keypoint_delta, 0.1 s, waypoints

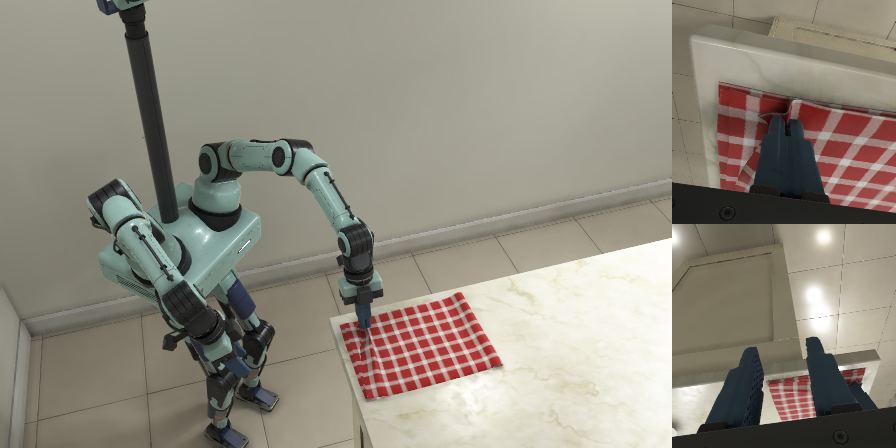R -250 1175 885, 33 94 10, -29 0 96, 38. L 11 1305 1093, 7 97 -25, 96 0 27, 2. Camera 2235, -3 67 74, 100 4 0

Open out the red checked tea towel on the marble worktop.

R529507514 L502492501496501498505501500
